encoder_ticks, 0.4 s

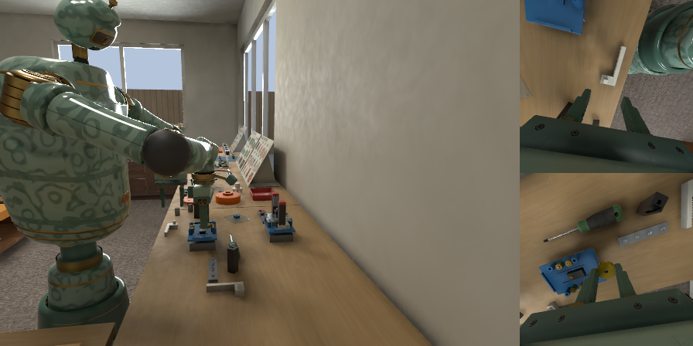R joints 77 23 -94 107 101 -102 -60, 388 -52 886, 0 0 -100, -5 -100 0, 30. L joints 55 54 -86 142 87 -110 35, 255 190 874, 0 0 -100, -100 -5 0, 55. Torso joints 354. Base. Camera 455 -958 1216, 11 97 -20, 99 -11 1
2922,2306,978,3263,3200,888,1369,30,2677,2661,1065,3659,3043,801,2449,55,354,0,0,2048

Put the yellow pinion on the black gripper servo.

2904,2144,964,3151,3185,891,1364,19,2678,2659,1064,3658,3044,799,2451,55,354,0,0,2048
